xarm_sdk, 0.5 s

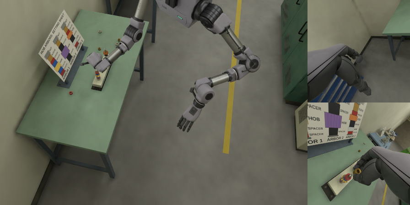R 485 -315 203, 0 0 -100, -59 -81 0, 14, tips 15 31 124, 22 60 126, 5 60 125, -12 43 55, -28 40 51. L 408 432 305, 0 0 -100, -100 0 0, 96, tips 15 12 123, 26 -105 124, 5 -106 125, -16 -106 122, -40 -102 103. Base. Camera 1055 725 1677, -38 -32 -87, -69 72 3
right.set_servo_cartesian([484.5, -315.2, 203.3, 180.0, -0.1, -36.2])
right.set_gripper_position(122)
right.move_thumb(15.1, 30.8, 124.0)
right.move_index(21.5, 59.6, 125.7)
right.move_middle(5.0, 59.5, 125.3)
right.move_ring(-11.8, 42.9, 55.2)
right.move_little(-27.7, 39.9, 50.8)
left.set_servo_cartesian([407.9, 432.1, 305.0, -180.0, 0.0, -90.0])
left.set_gripper_position(850)
left.move_thumb(15.0, 12.0, 123.1)
left.move_index(25.9, -105.4, 124.4)
left.move_middle(5.0, -106.2, 125.3)
left.move_ring(-16.1, -106.3, 121.7)
left.move_little(-39.7, -102.0, 103.2)
base.move(0.0, 0.0, 0.0)

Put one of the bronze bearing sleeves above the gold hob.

right.set_servo_cartesian([486.1, -314.7, 188.8, 180.0, -0.1, -36.2])
right.set_gripper_position(0)
right.move_thumb(16.4, 47.4, 118.9)
right.move_index(20.6, 50.2, 122.6)
right.move_middle(5.0, 51.1, 122.2)
right.move_ring(-11.7, 43.0, 55.2)
right.move_little(-27.5, 40.0, 50.7)
left.set_servo_cartesian([407.9, 432.0, 305.0, -180.0, 0.0, -90.0])
base.move(-0.1, 0.0, 0.0)
